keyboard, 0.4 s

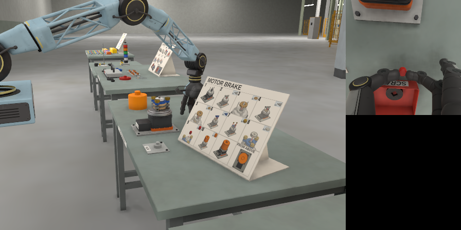R 108 438 1475, 0 100 0, -30 0 95, 12, tips 0 -20 158, 30 99 175, 0 15 160, -30 107 171. Base. Camera 472, 0 28 96, 100 0 0

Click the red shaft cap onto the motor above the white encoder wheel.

> a20 r68 s11 x12
